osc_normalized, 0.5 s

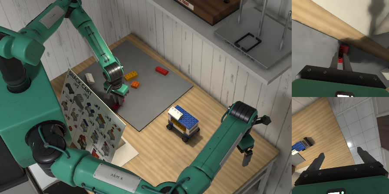R 655 -412 321, 0 0 -100, 0 -100 0, 110. L 430 205 44, 0 0 -100, -55 84 0, 15. Base. Camera 116 -1002 1580, 22 59 -78, 90 -42 -6

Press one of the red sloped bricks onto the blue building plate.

[0.000, 0.000, 0.000, 0.000, 0.000, 0.000, -1.00, 0.000, 0.002, -0.019, 0.000, 0.000, 0.000, 1.00, 0.000, 0.000, 0.000]
